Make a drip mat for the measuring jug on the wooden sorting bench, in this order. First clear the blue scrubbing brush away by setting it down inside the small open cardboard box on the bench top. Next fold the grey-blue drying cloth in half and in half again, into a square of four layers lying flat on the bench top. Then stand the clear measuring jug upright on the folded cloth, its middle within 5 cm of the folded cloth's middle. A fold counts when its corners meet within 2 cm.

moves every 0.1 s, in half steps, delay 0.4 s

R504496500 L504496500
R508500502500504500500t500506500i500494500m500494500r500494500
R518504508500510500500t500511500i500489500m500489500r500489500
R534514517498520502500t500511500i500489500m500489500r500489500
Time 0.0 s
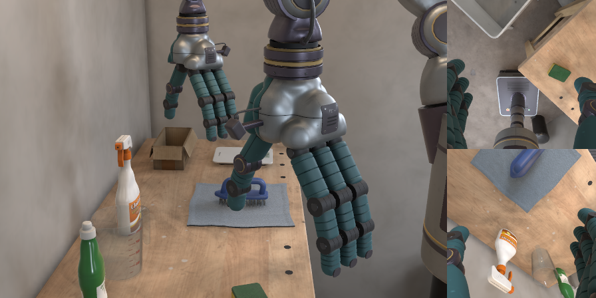C520 R482601599499600500564500423202t500381732i537616735m500616735r463616735e571447616 L527597437500600500435500576202t500620732i537383734m500383734r463383734e624461464

R552524529498530502500t500509499i500489499m500489499r500489499
R571536543496542502500t500507499i500489499m500489499r500489499 L504496500
R583544549494552502500t500506500i500489500m500489500r500489500
R591548555494556502500t500506500i500488500m500488500r500488500
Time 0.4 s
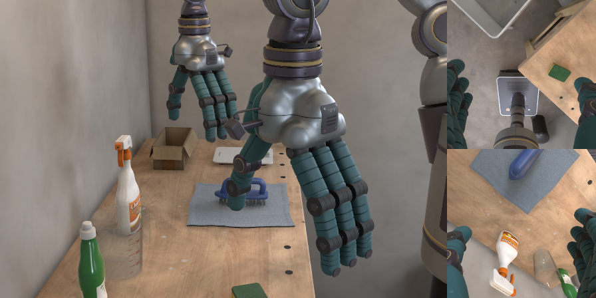C520 R485603601499600500558500419187t500391732i537606735m500606735r463606735e572446617 L526597437500600500435500576202t500620732i537383734m500383734r463383734e624461464

R593548552494556500500t500508500i500487500m500487500r500487500
R587554551494552498500t500508500i500488500m500488500r500488500
R577564545496548498500t500509500i500488500m500488500r500488500
R557574533498534498500t500509499i500487500m500487500r500487500
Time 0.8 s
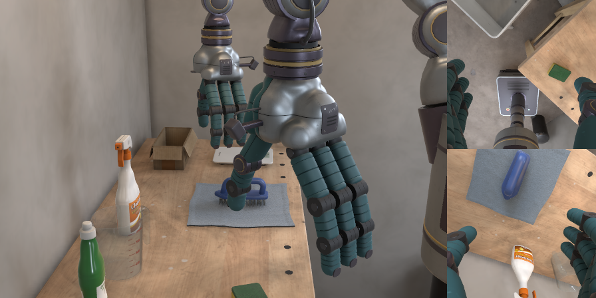C520 R500613610497600497525498403167t500398732i537593735m500593735r463593735e579443619 L527597437500600500435500576202t500620732i537383734m500383734r463383734e624462464

R530576516498516498500t500510499i500488500m500488500r500488500
R510562504t500511499i500488500m500488500r500488500
R504540500t500511500i500488500m500488500r500488500
R504516498t500511500i500488500m500488500r500488500
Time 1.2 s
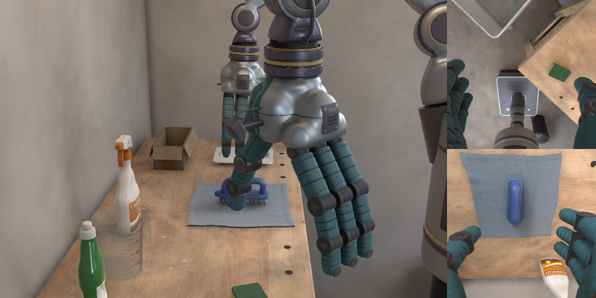C520 R515627620495600495490494401142t500408732i537577734m500577734r463577734e578445623 L527597437500600500435500576202t500620732i537383734m500383734r463383734e624462464

Rt500512500i500488500m500488500r500488500
R504496500t500512500i500488500m500488500r500488500
Rt500511500i500488500m500488500r500488500
Rt500512500i500488500m500488500r500488500
